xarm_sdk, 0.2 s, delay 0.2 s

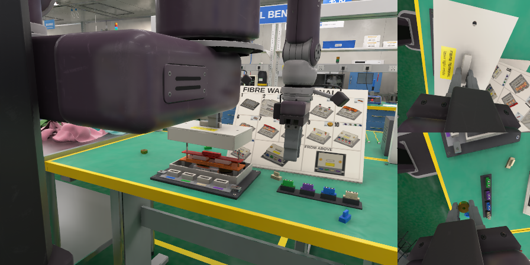R 385 -252 131, 0 0 -100, 100 -1 0, 25. L 492 -8 164, 0 1 -100, 100 -4 0, 16. Base. Camera -259 -345 308, 87 45 -21, 46 -89 2
right.set_servo_cartesian([384.7, -252.0, 131.2, 180.0, -0.2, 89.6])
right.set_gripper_position(225)
left.set_servo_cartesian([491.7, -8.2, 163.7, 179.8, -0.9, 87.9])
left.set_gripper_position(141)
base.move(0.0, 0.0, 0.0)

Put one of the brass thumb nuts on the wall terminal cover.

right.set_servo_cartesian([384.8, -251.3, 131.4, 180.0, -0.1, 89.6])
right.set_gripper_position(138)
left.set_servo_cartesian([492.4, -17.1, 117.8, 179.7, -0.2, 89.9])
left.set_gripper_position(0)
base.move(0.0, 0.1, 0.0)
